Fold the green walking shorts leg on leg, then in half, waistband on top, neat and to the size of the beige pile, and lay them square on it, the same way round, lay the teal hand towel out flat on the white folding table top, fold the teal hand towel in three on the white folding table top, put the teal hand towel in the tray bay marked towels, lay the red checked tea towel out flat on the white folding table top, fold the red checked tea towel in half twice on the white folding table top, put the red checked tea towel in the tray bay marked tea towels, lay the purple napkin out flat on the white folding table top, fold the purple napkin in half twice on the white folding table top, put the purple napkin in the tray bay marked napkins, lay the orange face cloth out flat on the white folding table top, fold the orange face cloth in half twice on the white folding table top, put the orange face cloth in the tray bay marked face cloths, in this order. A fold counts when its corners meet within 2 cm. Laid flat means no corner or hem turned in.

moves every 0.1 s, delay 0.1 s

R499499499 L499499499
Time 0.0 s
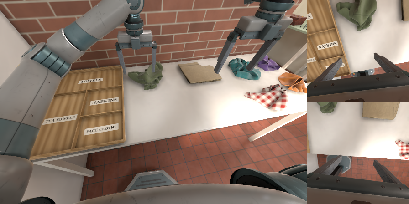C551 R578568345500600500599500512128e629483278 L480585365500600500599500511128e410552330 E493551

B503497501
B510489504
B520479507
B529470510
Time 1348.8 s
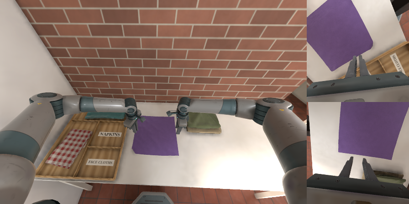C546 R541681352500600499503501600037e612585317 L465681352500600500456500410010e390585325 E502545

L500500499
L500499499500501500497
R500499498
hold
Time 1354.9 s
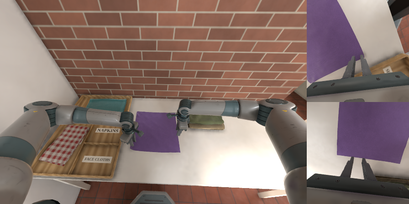C546 R541680350500600500503500600032e614585316 L463686332500600500463500407020e384592319 E502545

hold
L499500497500504500497
L497500495500508500490
L495502494500514500495
L494504493500518500500
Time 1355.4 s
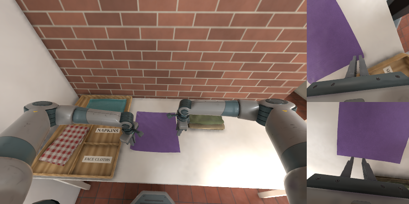C546 R541680350500600500503500600032e614585316 L463686331500600500459500409012e383591319 E502545

L494507493500520500496
L494509493500521500488
L494511494500521500500
L494513495500520500500
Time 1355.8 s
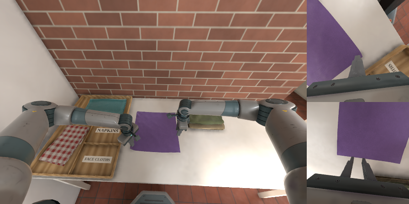C546 R541680350500600500503500600032e614585316 L461688330500600499443500418000e382591318 E502545

L495518496500516500500
L496522498
L498523499500505500500
L499520499
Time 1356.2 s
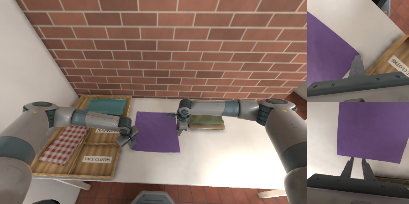C546 R541680350500600500503500600032e614585316 L459694329500600499428499431000e383593318 E502545

L499513499501501500500
hold
hold
hold
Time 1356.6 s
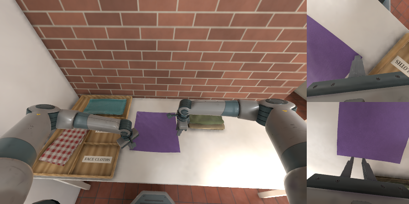C546 R541680350500600500503500600032e614585316 L459698329500600500427500432000e383595317 E502545

hold
hold
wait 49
R499502488 L500500499
R498505476 L500498499e503496504
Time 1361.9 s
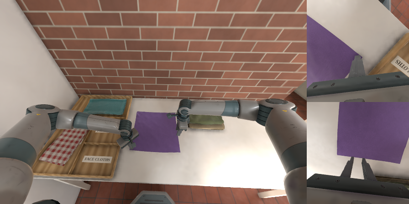C546 R541680350500600500503500600032e614585316 L459698329500600500427500432000e383595317 E502545

R497508462 L500495499e502494504
R497509455 L500491499e501493504
R497509454 L500489499e500494503
R497508458 L500488499e499494502
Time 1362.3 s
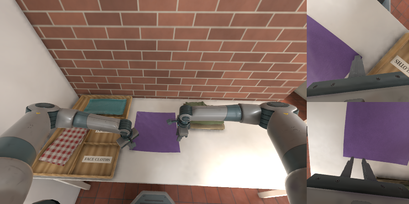C546 R540683337500600500503500600032e617588313 L459696329500600500427500432000e383593318 E502545

R497506468 L500488498500499500500
R498505477 L500488499500497500514
R499503487 L500488499500491500509
R500501493 L501488499500485500511
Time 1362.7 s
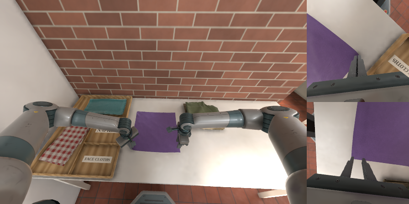C546 R539685329500600500504500600032e618591312 L459694329500600500428500430014e382592318 E502545

L501488500500481500500
L502488502500478500507
L503488503500478500500
L505488503500477500506
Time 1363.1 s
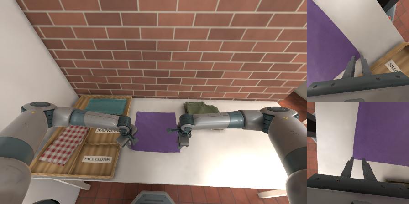C546 R540685328500600500503500600032e618591311 L459690329500600500444500417021e381591318 E502545

L506488503500477500500
L506488503500478500503
L505489503500481500500
L505491502500485500500
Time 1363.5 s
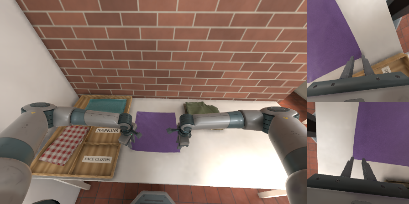C546 R540685328500600500503500600032e618591311 L461686331500600500465500406030e382592317 E502545

L503494501500490500500
hold
hold
hold
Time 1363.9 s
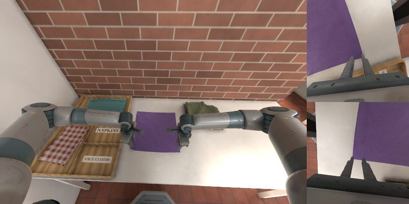C546 R540685328500600500503500600032e618591311 L462685331500600500476500403030e382593318 E502545

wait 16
B501500500
B508500500
L500499500 B519500500
B531500500
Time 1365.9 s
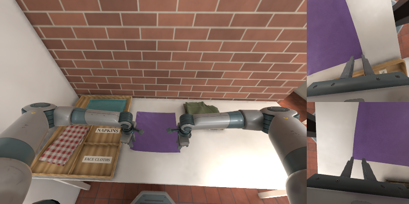C546 R540685329500600500503500600032e618591312 L462684332500600500476500403030e382593319 E502545

B536500500
B535499500
B526499501
B512500501
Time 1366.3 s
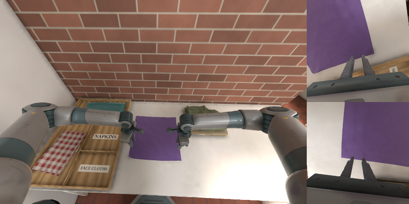C546 R540686328500600499504501600032e618591310 L462685331500600499476499403030e382592317 E502545

hold
hold
hold
hold
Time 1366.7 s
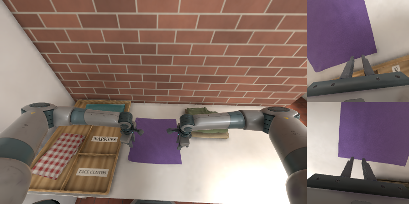C546 R540685328500600500503500600032e619591311 L462684331500600500476500403030e382592318 E502545

hold
hold
hold
hold
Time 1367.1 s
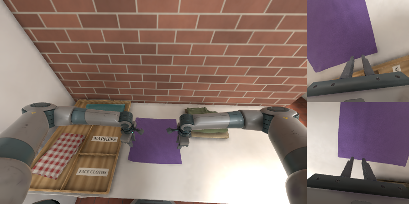C546 R539685328500600500503500600032e618591310 L462685331500600499476499403030e382592317 E502545

hold
hold
hold
R500497511 L501498510500498500500
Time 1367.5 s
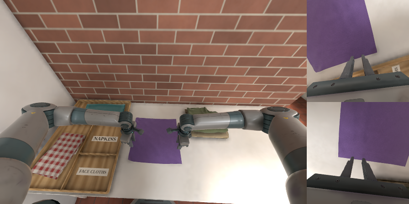C546 R540685328500600500503500600032e618591311 L462685332500600500476500403030e382592318 E502545

R501495523 L501496522500496500500
R502493539 L502495538500493500500
R502494551 L502495551500491500504
R501495559 L502496559501489500500
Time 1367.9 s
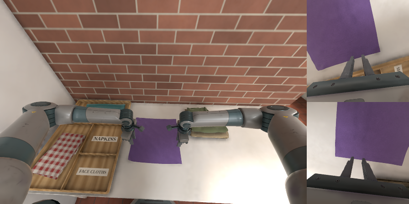C546 R540684334500600500504500600032e617590313 L462684337500600500479500402030e383592319 E502545

R500497562500500500503 L502496562501489500497
R500498563 L501498563501490500500
R501500563501500500496e473495518 L502499563501491500500e528496516
R502502564 L501502563e532497517
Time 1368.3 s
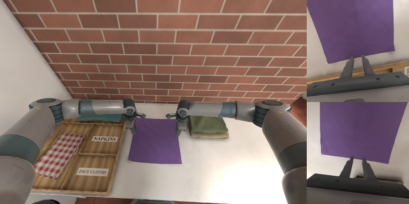C546 R540684355500600499503501600035e610587318 L463683358500600499492499400031e391590324 E502545

R503503564 L502504564
R504506565 L502507565
R505508563 L503508564501499500500
R505510555 L502509555
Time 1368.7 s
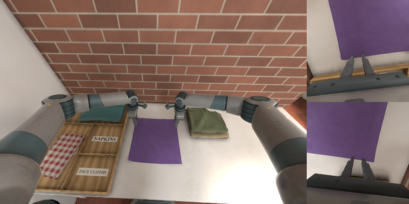C546 R541685373500600499503501600031e602587322 L463685376500600499496499400031e399590327 E502545

R503509543 L502508543
R502506526 L501506526
hold
hold
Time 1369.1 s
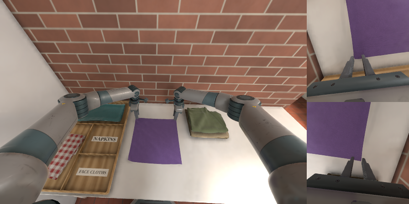C546 R542688388500600499503501600031e592589325 L464688391500600499496499400031e411591330 E502545

hold
hold
hold
R501508499499500500500 L500508500500500500500
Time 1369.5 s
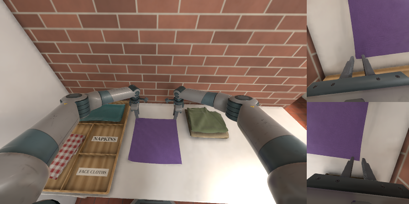C546 R542688389500600500503500600031e591590326 L464688392500600500496500400031e412592331 E502545

R502516498 L500518501499500500500
R502524497 L500526500
R501527498499500500500 L499529500499500500500
R500524498 L498524499
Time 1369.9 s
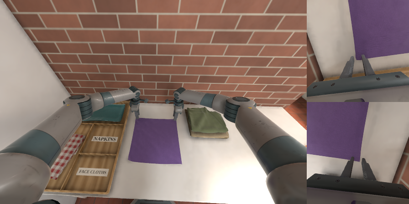C546 R542692389500600499503501600031e589592325 L464693393500600499496499400031e415594331 E502545

R500518497e486510500 L499518498
R500510497 L498510498500500500500
L499504498
hold
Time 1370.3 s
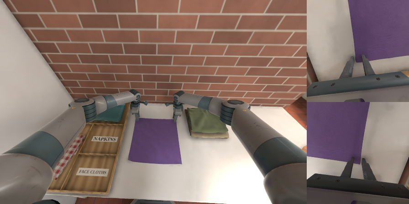C546 R542699389500600498504502600031e586596325 L464699393500600498496498400031e418598330 E502545

hold
hold
R500503499500500500496 L499504498500500500496
hold
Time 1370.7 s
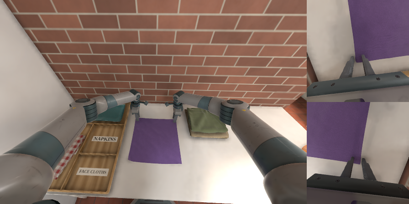C546 R542699390500600498504502600031e585596326 L464699394500600498496498400031e418598331 E502545

R500503499500500500493 L499504498501500500496
R500503499 L499504497
L498504497500500500497
L498504497500500500500
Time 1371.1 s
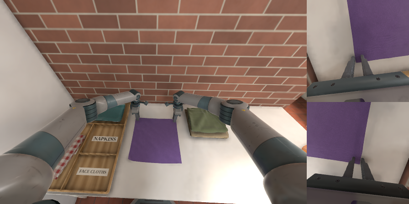C546 R542699390500600498504502600023e585596326 L464699394500600498496498400024e418598331 E502545

R500503499501500500495 L499504497500500500496
hold
hold
R500503498500500500500
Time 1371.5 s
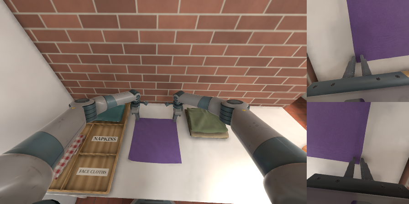C546 R542699390500600498504502600020e585596326 L464699393500600498496498400020e418598330 E502545

R500503498500500500493 L499504497500500500494
hold
hold
hold
